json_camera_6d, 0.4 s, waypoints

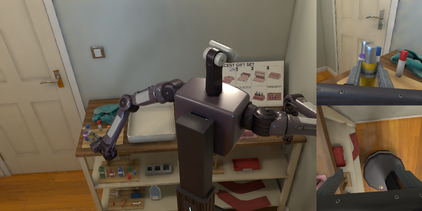R 663 201 1720, 9 77 63, 0 64 -77, 110. L -413 193 2001, -64 -44 63, 76 -46 46, 30. Base. Camera 1440, -9 -77 -63
{"right": {"position": [0.663, 0.201, 1.720], "rotation": [0.996, -0.067, -0.054, 0.001, 0.635, -0.772], "gripper": 0.110}, "left": {"position": [-0.413, 0.193, 2.001], "rotation": [-0.088, -0.772, -0.630, 0.760, -0.461, 0.458], "gripper": 0.030}, "base": [0.000, 0.000, 0.000]}

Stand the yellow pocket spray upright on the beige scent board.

{"right": {"position": [0.663, 0.202, 1.720], "rotation": [0.996, -0.067, -0.054, 0.001, 0.636, -0.772], "gripper": 0.110}, "left": {"position": [-0.412, 0.196, 2.003], "rotation": [-0.099, -0.774, -0.626, 0.756, -0.467, 0.458], "gripper": 0.020}, "base": [0.000, 0.000, 0.000]}
